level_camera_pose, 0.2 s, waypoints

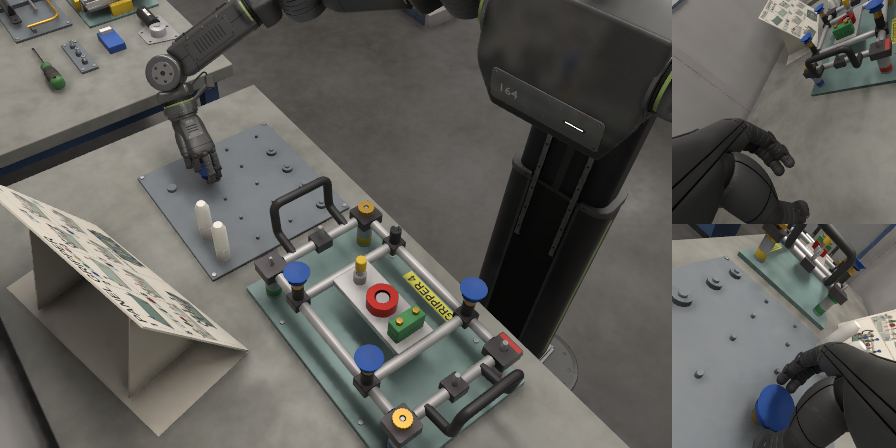R -248 905 925, 0 100 0, 52 0 -86, 50, tips 13 8 105, 20 71 105, 5 70 105, -8 34 56, -17 32 50. L 458 708 186, 0 100 0, 100 0 -9, 32, tips 12 -17 104, 20 -61 106, 5 -62 105, -8 -34 55, -18 -33 50. Base. Camera 943, 1 76 65, 100 -1 0
R438726481500600500552500414050t500500500i500500500m500500500r500500500l500500500 L615677296500600500600500491032t500500500i500500500m500500500r500500500l500500500 B500500500

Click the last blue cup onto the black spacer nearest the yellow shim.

R438728481500600500552500414042t500504500i500495500m500495500l499500499
